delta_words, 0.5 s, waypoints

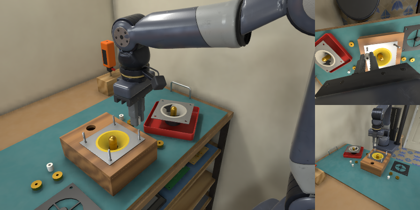R -52 355 500, 0 100 0, -52 0 -86, 15. Camera 511, 0 53 85, 100 0 0

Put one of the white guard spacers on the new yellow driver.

R right 2 down 21 near 2 tipaway 0 close 14
